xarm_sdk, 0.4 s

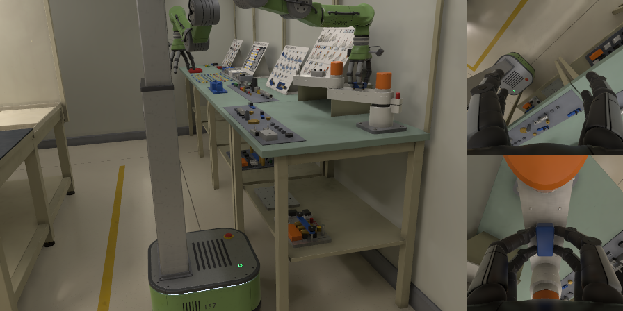R 668 -60 949, 0 0 -100, -80 -60 0, 22, tips 18 -19 146, 18 20 146, -18 19 145, -18 -19 145. L 22 539 992, 0 0 -100, 68 73 0, 126, tips 18 74 147, 18 -74 147, -18 -74 147, -18 74 147. Base. Camera -138 -1568 1196, 18 94 -30, 98 -20 -4
right.set_servo_cartesian([667.9, -59.6, 948.7, 179.7, 0.1, -53.2])
right.set_gripper_position(150)
right.move_thumb(18.4, -18.7, 145.7)
right.move_index(18.4, 19.5, 145.6)
right.move_middle(-18.4, 18.8, 145.5)
right.move_ring(-18.4, -19.4, 145.3)
left.set_servo_cartesian([22.0, 538.9, 992.0, -179.9, 0.3, 136.8])
left.set_gripper_position(850)
left.move_thumb(18.4, 74.0, 146.6)
left.move_index(18.4, -74.1, 146.5)
left.move_middle(-18.4, -74.1, 146.5)
left.move_ring(-18.4, 74.0, 146.6)
base.move(0.0, 0.0, 0.0)

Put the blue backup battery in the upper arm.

right.set_servo_cartesian([667.1, -60.0, 942.7, 179.7, 0.1, -53.2])
right.set_gripper_position(52)
right.move_thumb(18.4, -3.2, 139.3)
right.move_index(18.4, -3.0, 136.2)
right.move_middle(-18.4, -3.7, 135.3)
right.move_ring(-18.4, 3.0, 135.9)
left.set_servo_cartesian([21.9, 538.9, 992.0, -180.0, 0.3, 136.8])
base.move(0.1, 0.1, 0.0)
